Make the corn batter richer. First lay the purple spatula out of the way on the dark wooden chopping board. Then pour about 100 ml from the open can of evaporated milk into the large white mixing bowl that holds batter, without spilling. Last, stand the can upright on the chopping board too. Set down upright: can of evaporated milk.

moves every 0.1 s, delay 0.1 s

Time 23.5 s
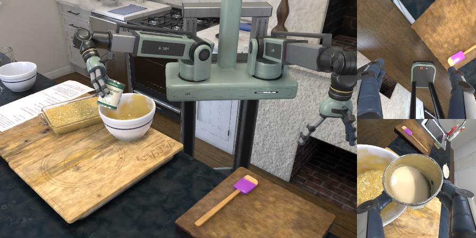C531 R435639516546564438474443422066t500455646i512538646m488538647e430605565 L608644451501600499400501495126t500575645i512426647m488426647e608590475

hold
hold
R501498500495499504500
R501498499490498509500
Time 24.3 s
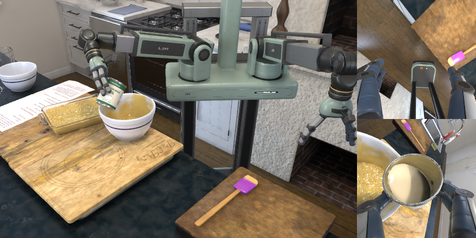C531 R436638515539559429488427433066t500454646i512538646m488537647e434608569 L608644451501600499400501495126t500575645i512426647m488426647e608590475

R503497499489497510500
R503497499492498507500
R501498500494498505500
R501498500494498503500
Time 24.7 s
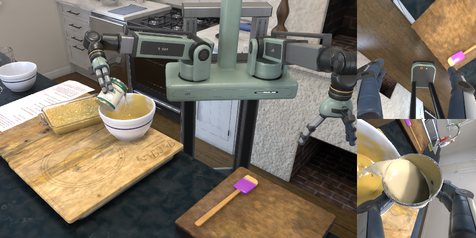C531 R436638515536554424498419441066t500454646i512538646m488537647e437610571 L608644451501600499400501495126t500575645i512426647m488426647e608590475

R501498500495498503500
R501499500495498503500
R502499500495498503500
R502499501495499503500
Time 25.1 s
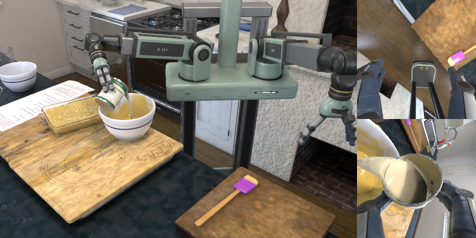C531 R436638514536550421502415447066t500454646i512538646m488537647e438611572 L608644451501600499400501495126t500575645i512426647m488426647e608590475

R503499501496499503500
R503499501496499503500
R502498500496498503500
hold
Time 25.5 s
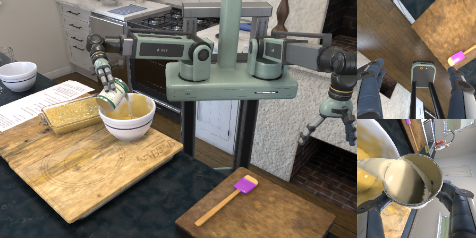C531 R437638515535548419506413451066t500454646i512538646m488537647e439613574 L608644451501600499400501495126t500575645i512426647m488426647e608590475

R500498500497499502500
R501499500
R500499500504501497500
R498499499510504493500
